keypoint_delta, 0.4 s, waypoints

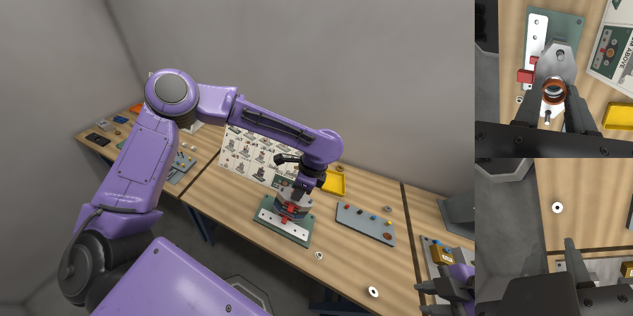R 431 481 7, 0 100 0, 39 0 92, 30. L 198 460 271, 0 100 0, 49 0 87, 32. Base. Camera 651, 0 73 68, 100 0 0

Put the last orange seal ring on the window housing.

R500500500499499500499499500 L499513500496499491507500510 B499500500
